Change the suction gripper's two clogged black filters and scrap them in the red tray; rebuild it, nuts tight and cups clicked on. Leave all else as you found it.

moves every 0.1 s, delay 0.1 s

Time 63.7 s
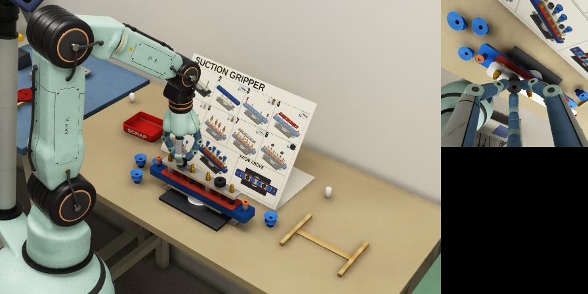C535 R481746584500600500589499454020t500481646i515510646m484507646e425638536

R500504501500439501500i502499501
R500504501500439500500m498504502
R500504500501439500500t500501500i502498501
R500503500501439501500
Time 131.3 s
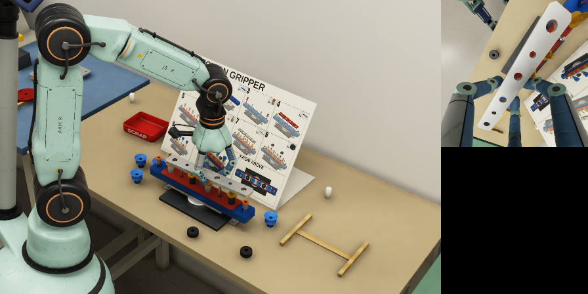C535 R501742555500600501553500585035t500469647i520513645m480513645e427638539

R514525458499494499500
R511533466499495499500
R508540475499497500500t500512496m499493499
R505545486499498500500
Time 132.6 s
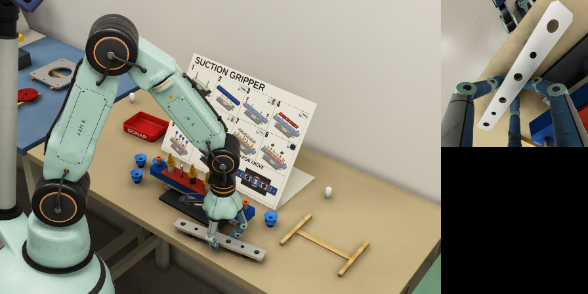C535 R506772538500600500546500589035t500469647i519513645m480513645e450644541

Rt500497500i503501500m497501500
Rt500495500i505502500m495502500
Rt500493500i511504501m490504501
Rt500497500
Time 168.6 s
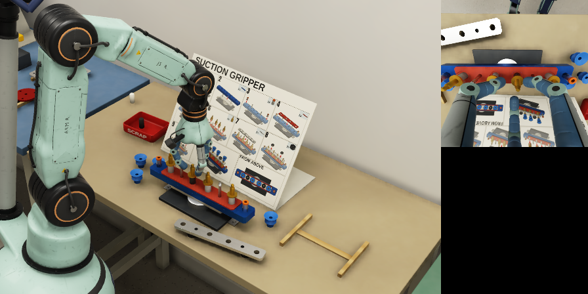C535 R489749578500600500462500592036t500474647i522513647m478513646e428638539

R500512500500500500500
hold
hold
Rt500506500i495497500m504498500
R500501500
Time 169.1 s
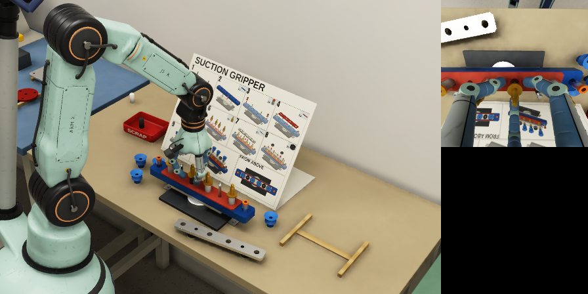C535 R488755579500600500462500592035t500474647i522513647m478513646e431639541

Rt500506500i495497500m504498500
Rt500505500i495498500m504498500
Rm504498500
Rt500503498i495497497m504498498
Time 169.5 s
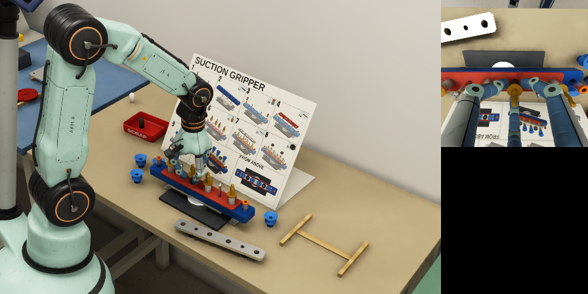C535 R488756579500600500462500592024t500481647i518510647m482510647e432639541

Rt500504497i493496496m505497497
R500500500t500503498i495496497m503498498
Rt500505498i494496497m504498498
Ri493495497m506498498
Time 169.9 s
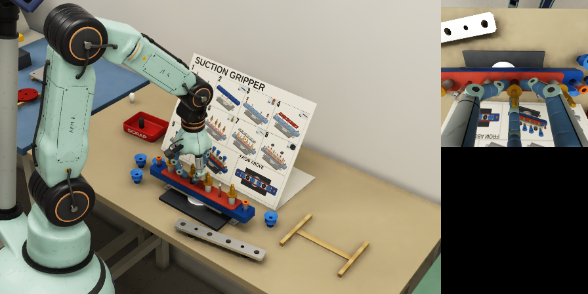C535 R488756579500600500462500592021t500482646i516509646m483509646e432639541

Rt500506498
hold
Rt500505498
R500498500
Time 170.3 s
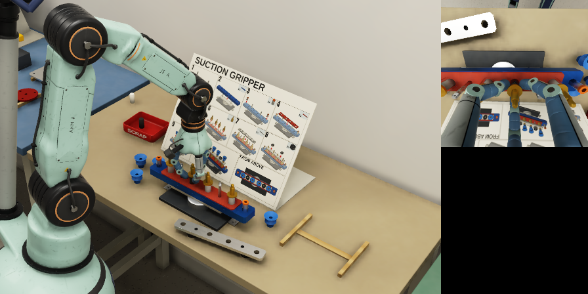C535 R488756579500600500462500592021t500482646i516509647m484510646e432639541

R500488500
R500476500
R500470499
R503469497
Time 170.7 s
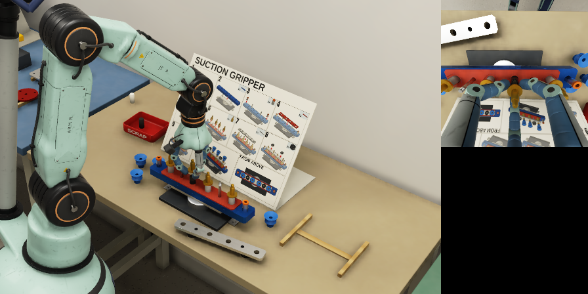C535 R488750579500600500462500592021t500482646i516509647m484510646e429638539

R512472490i493494496m505496497
R522476481t500506497i491493495m507496496
R531481472t500507497m508495496
R537486467500500500500i490493494
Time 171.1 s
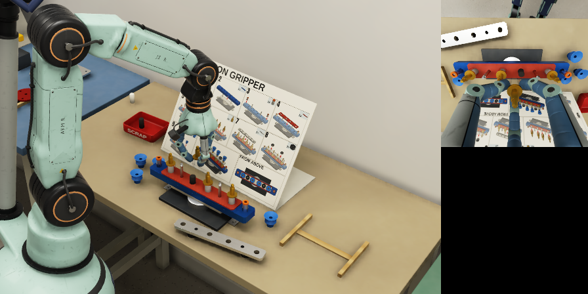C535 R493738574500600500462500592020t500482646i516509646m484509645e424638537

R540492465t500508497
R540498464
R541506463
R540514465
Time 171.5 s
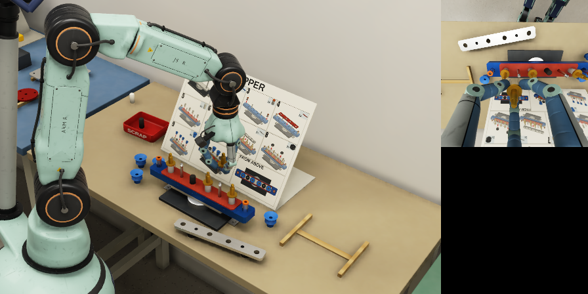C535 R509734559500600501462499592020t500482646i516509646m484509645e431639540

R536524468
R532533472
R526541477
R520547482
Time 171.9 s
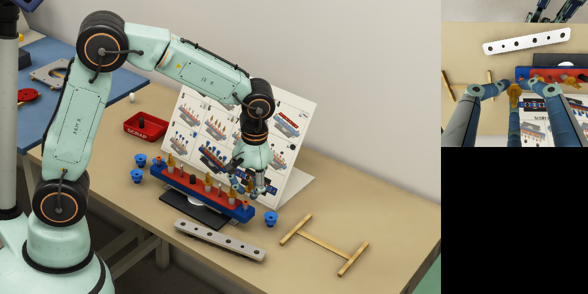C535 R525743545499600500462499592020t500482646i516509646m484509645e447643541

R514550488
R509550493500500499500
R504541496
R501529499
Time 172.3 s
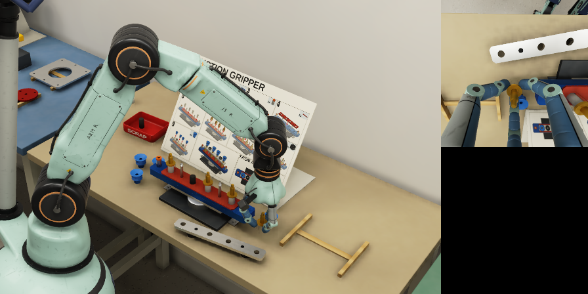C535 R532766538499600500462499592020t500482646i516509646m484509645e464651540

R500515500
R500505500t500507497i493494497m506497498
Rt500506497i494495497m504497498
Rm504498498
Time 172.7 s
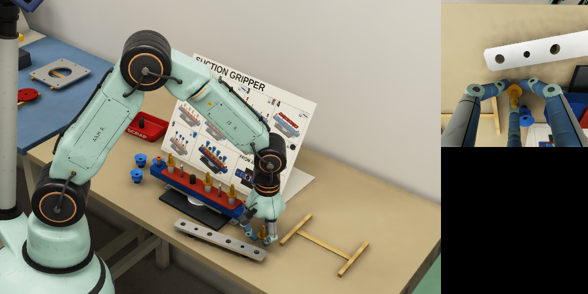C535 R532772538500600500462500592020t500482646i516509646m484509645e466652540

Rt500504498i495496497m503498498
Rt500501499i498499499m501499499
Rt500499500i501500500m499500500
Rt500497500i503501500m497501500
Rt500495500i504502500m496502500
hold
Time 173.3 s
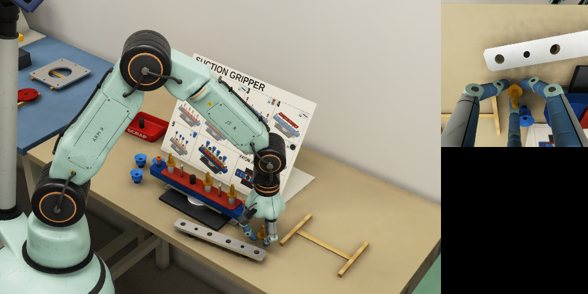C535 R532772538500600500462500592024t500480646i518510646m483510646e466652540

Ri503502500
Rt500498501m499501501
Rm499501501
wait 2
R500488500
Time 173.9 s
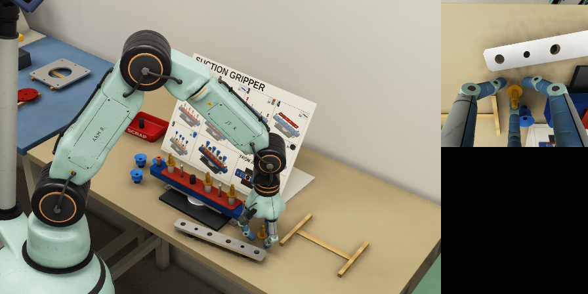C535 R532772538500600500462500592033t500475647i522512646m479512646e466652540

R499474501t500504499i497499500m503499500
R495461504t500505498i496498498m505498498
R490456509t500503500i497499500m503499500
R482456516t500504499i496498498m505497498
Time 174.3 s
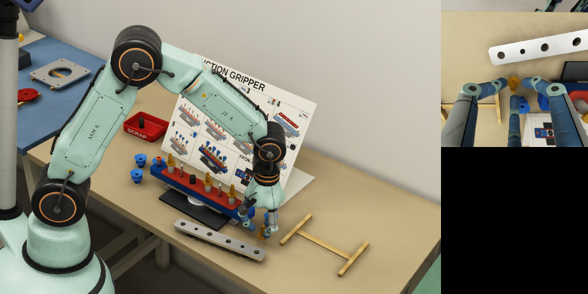C535 R531762539500600500462500592029t500478646i520511646m481511646e460649540

R474460523t500500501i500500501m500500501
R468466529t500504499i496497499m505497499
R465472531t500499500i502501501m498501501
R463478534t500499501i501501501
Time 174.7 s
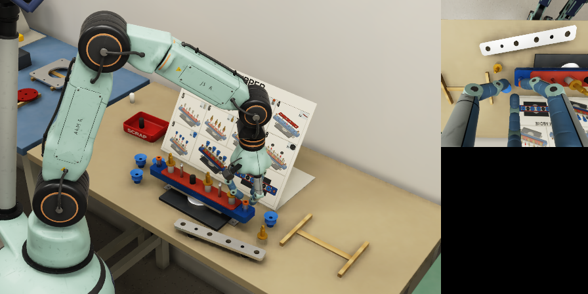C535 R521744548501600500462500592023t500480646i517510646m484510646e444642541

R461484535
R459491536
R459499536
R462510535
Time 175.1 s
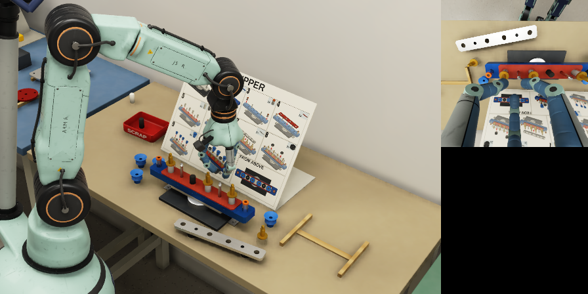C535 R504737563501600500462501592026t500479647i518511646m482510646e429638539

R467521531500500501500
R475534524
R484541515
R491538508
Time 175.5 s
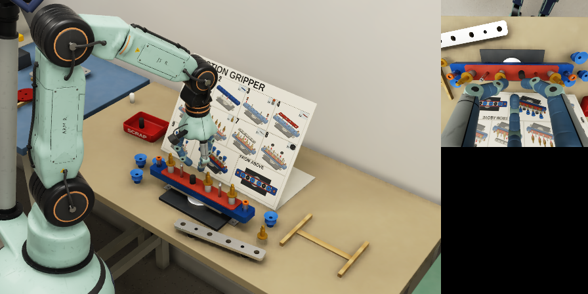C535 R490745576501600499462501592026t500479647i518511646m482511646e427638538

R497528503
R499514501
hold
R500500500
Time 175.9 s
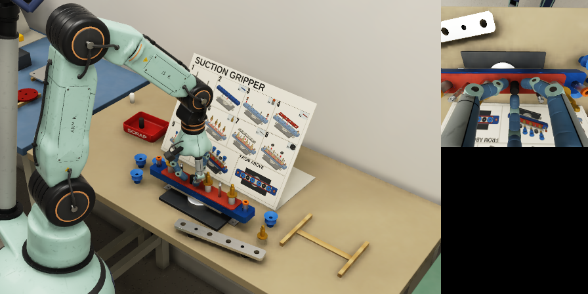C535 R488758579500600500462500592026t500479647i518511646m482511646e433639542

Rt500506499i496498500m503498500
hold
Rt500506500i496497500m504498500
Rt500504500i496497500m504498500
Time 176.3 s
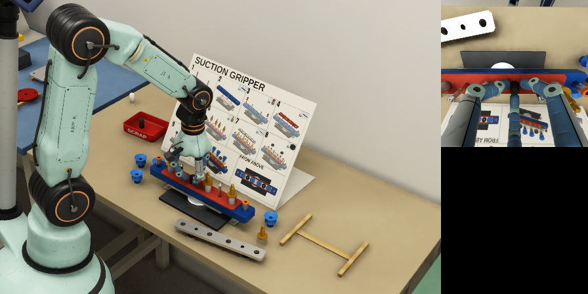C535 R488758579500600500462500592020t500484646i516510647m484510646e433639542

Ri496497500m504498500
Ri496498500m504498500
Rt500503498i496498497m503498498
Rt500508496i490495494m509495495
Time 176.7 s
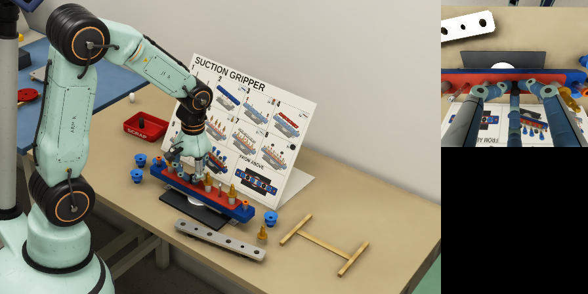C535 R488758579500600500462500592013t500486647i513507647m487508647e433639542

Rt500513494i484491490m514491491
Rt500512494m515491491
hold
hold
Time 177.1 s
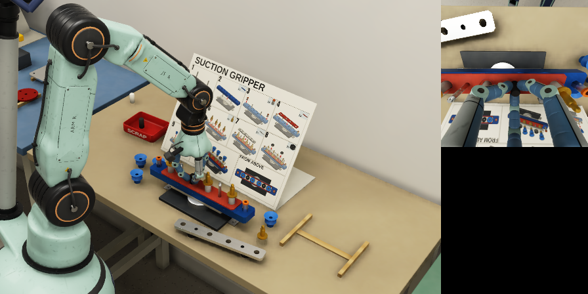C535 R488758579500600500462500592010t500488646i512507646m488507646e433639542

R500490500
R499478502t500507496i490494494m509495494
R495468508
R492463517t500508496i489494494m510494494
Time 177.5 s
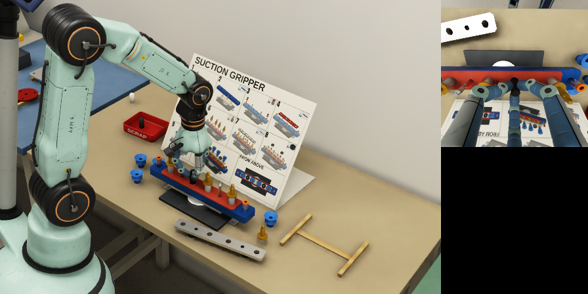C535 R488753579500600500462500592010t500488646i512507646m488507646e430639540

R487466527
R482472536t500510496i487493493m512493494
R480481541t500511495i486492492m513492493
R478488546t500511494i485492491m514492492
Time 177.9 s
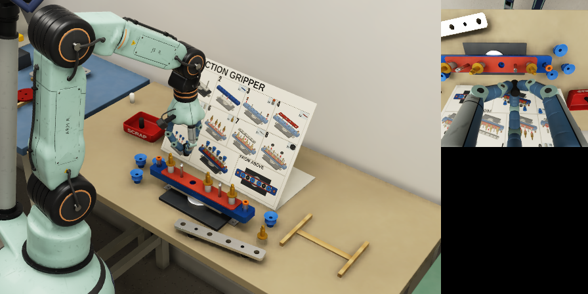C535 R483739590501600500462500592011t500488646i512507646m488507645e426638536

R478495546t500511494
R477499547i485491491
R477502547
R477505547
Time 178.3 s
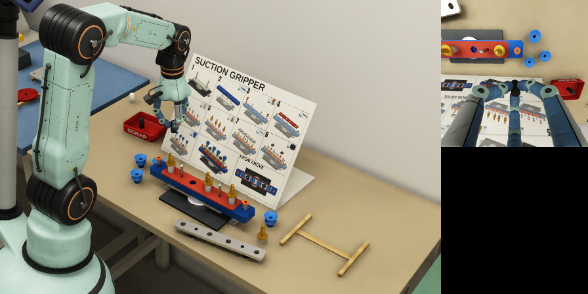C535 R473735610501600500462501592010t500489646i512507646m488507645e431639542

R478509547
R478512546
R478514546
R479517544
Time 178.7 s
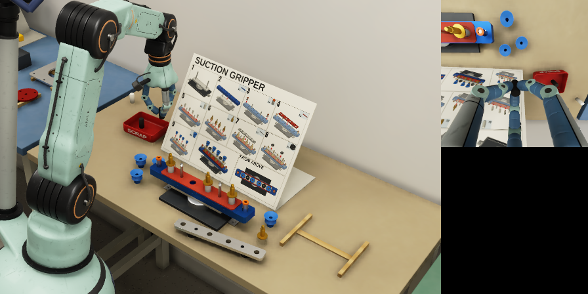C535 R464738630500600500462500592010t500489646i512507646m488507645e435643555

R479521543
R480525542
R482530537
R485534531
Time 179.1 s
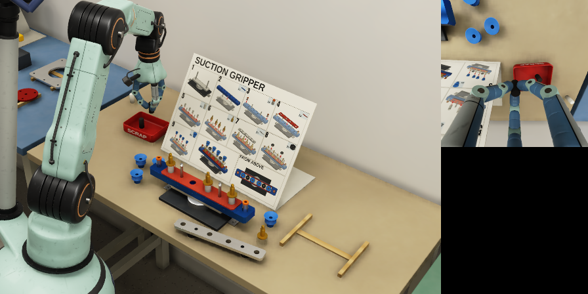C535 R455746649500600500462500592010t500489646i512507646m488507645e437650571

R491531520
R496524510
R499513503
R500505500500500500500
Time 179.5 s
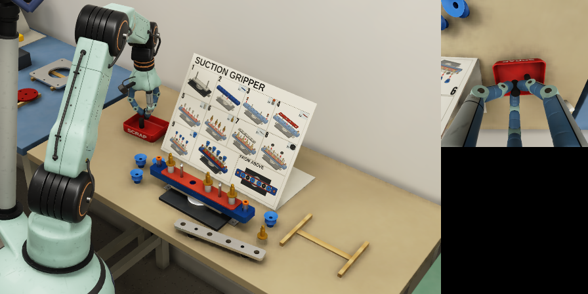C535 R451758658500600500462500592010t500489646i512507646m488507645e437656582

hold
R500500500
hold
hold
R500507500
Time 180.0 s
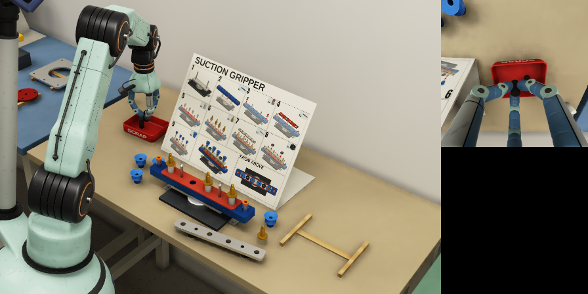C535 R451760658500600500462500592010t500489646i512507646m488507645e437657583

R500514500
R500519500
R500520500
R500517500
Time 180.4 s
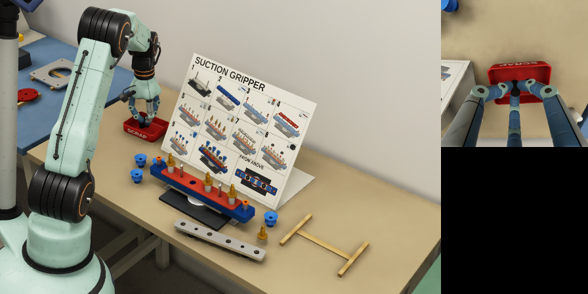C535 R450766658500600500462500592010t500489646i512507646m488507645e438658585

R500512500
R500506500
hold
hold
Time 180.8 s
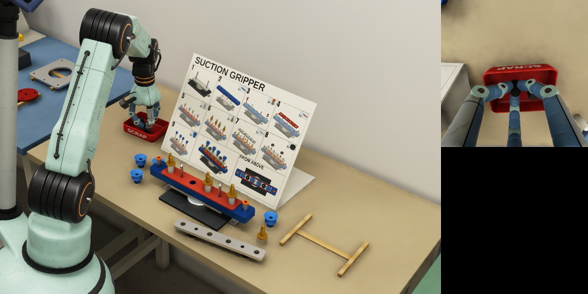C535 R450770658500600500462500592010t500489646i512507646m488507645e438660587

Rt500508496i489493494m511494494
Rt500503499i496498498m504498498
Rt500499500i501501500m499500500
Rt500497500i503502500m497502500
Rt500496500i503502500m497502500
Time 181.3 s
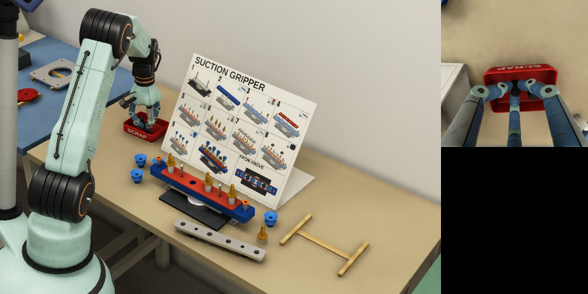C535 R450770658500600500462500592012t500488646i513507646m487508646e438660587

hold
Rt500497500m499500500
Rt500497500
Rm499500501
hold
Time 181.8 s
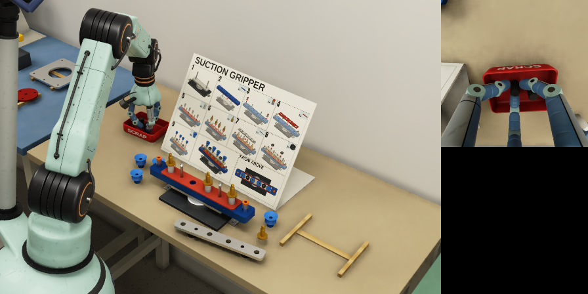C535 R450770658500600500462500592020t500482646i516509646m484509646e438660587

Rt500499500i501501500
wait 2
R500491500t500498500i502501500m498501500
R499482501
R497481506
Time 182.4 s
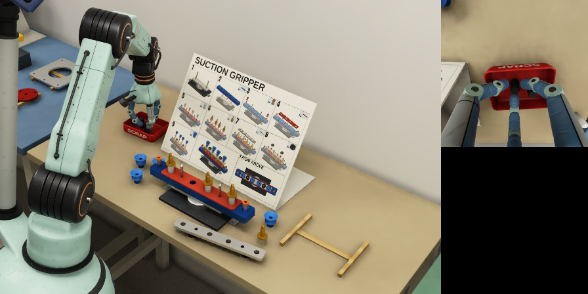C535 R451767658500600500462500592024t500480646i518510646m483510647e438660586

R494485513
R489490526
R484494536
R481498542
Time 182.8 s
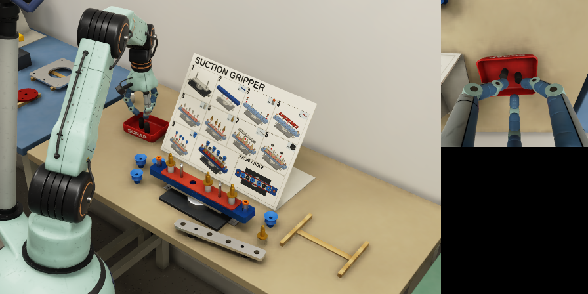C535 R447762666500600500462500592026t500479646i518511646m482510647e437660588

R481501545
R481503545
R480504544
R481505543
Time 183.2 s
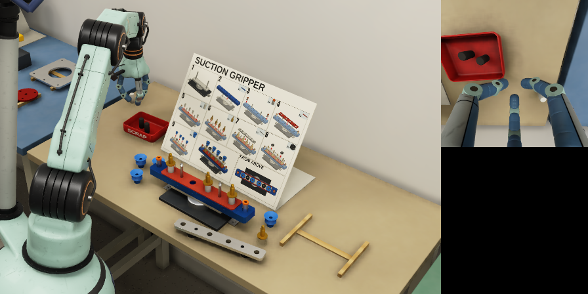C535 R438762689500600499462501592026t500479646i518511646m482510647e431678605

R483506539
R487506530
R491506520
R496503510
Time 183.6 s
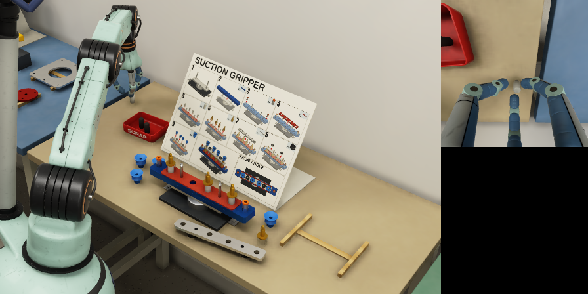C535 R432764701500600499462501592026t500479646i518511646m482510647e427692614

hold
hold
hold
hold
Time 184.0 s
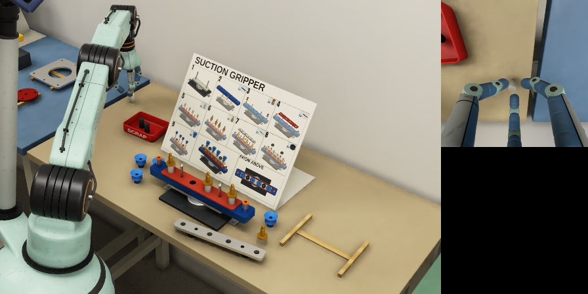C535 R432765703500600500462500592026t500479646i519511646m482510647e426697616

R504501503
R508502505
R507507505
R504511503
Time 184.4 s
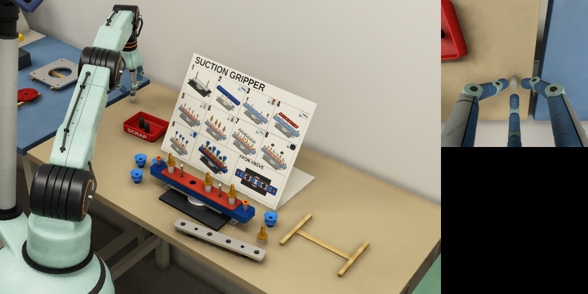C535 R434765704500600500462500592026t500479646i519511646m482510647e427699617

R502513502
R501512501
R500507500
hold
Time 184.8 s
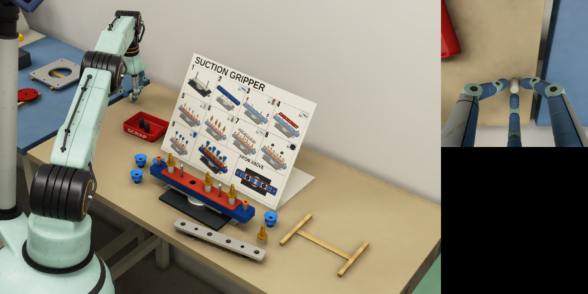C535 R435771705500600500462500592026t500479646i519511646m482510647e427703618

R500500500
Rt500504500i495497500m504498500
Ri492495500
Rt500504500i496498500m505497500
Rt500504500i496498500m505497500
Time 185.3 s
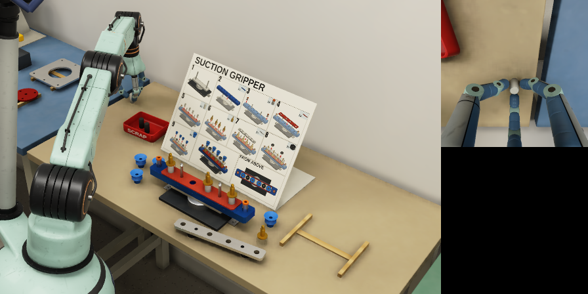C535 R435771705500600500462500592020t500482646i515509647m484509647e427703618

Rt500504500i497498500m505497500
Rt500504500i497498500m503498500
Rt500502498i496497497m504498497
Rt500505497i491494495m508495495
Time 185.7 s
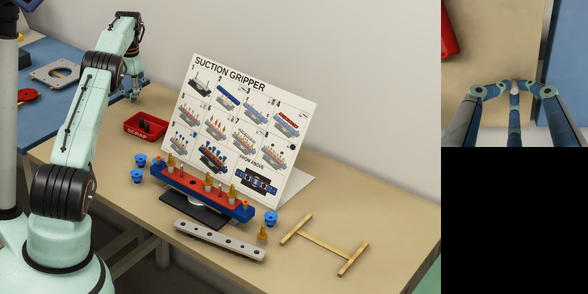C535 R435771705500600500462500592013t500485647i512508647m488507647e427703618

Rt500508495i488492492m511493492
Rt500509496i489493493m510494494
hold
Rt500508496i490494494m509496495
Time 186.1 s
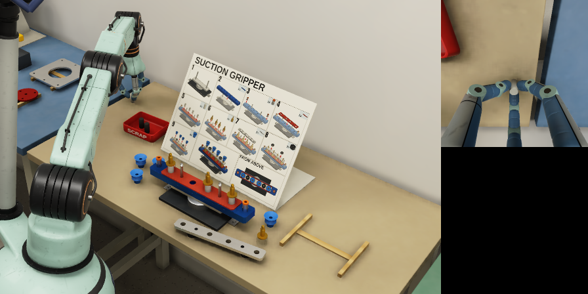C535 R435771705500600500462500592011t500485646i511507646m489505645e427703618

hold
R500498499
R501488497
R503476494
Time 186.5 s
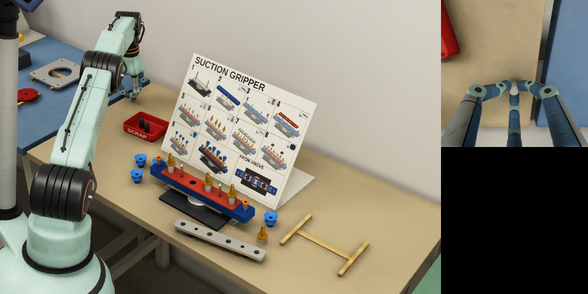C535 R435770704500600500462500592011t500485646i511507646m489506646e427702618

R508468483
R513464472
R516466463t500508496i489493494m510495495
R518471458t500510496i488492493m511494494
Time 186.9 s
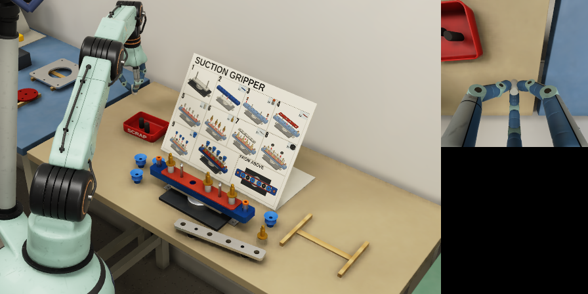C535 R438758698500600500462500592011t500485646i511507646m489506646e430687611

R520476455t500511495i486491491m513493493
R521480453m514493492
R520484453t500511494i486490490
R521486452
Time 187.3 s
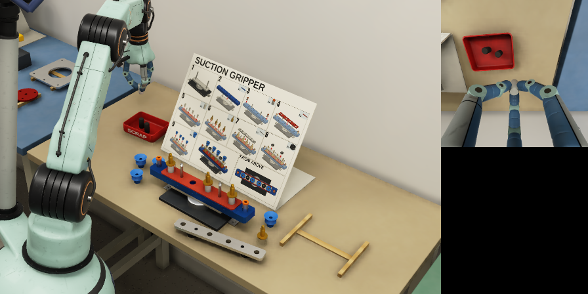C535 R446747678500600501462499592010t500486646i511507646m490506646e435665594

R521488452
R522490452
R522492452
R522493450
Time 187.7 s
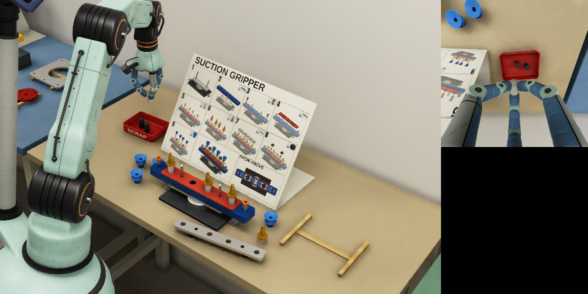C535 R456741654500600501462499592010t500486645i511507645m490506645e437650572

R522494450
R522496451
R522497451
R522498451
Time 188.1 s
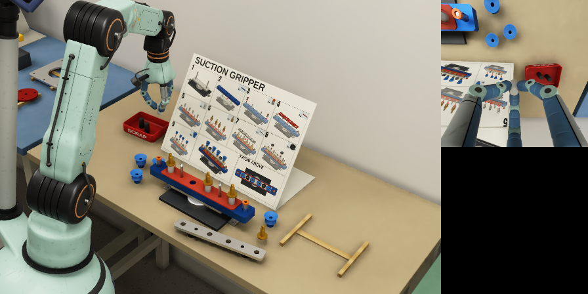C535 R464739635500600501462499592010t500486645i511507645m490506645e437644559

R522500451
R523501451
R523503452
R522505451
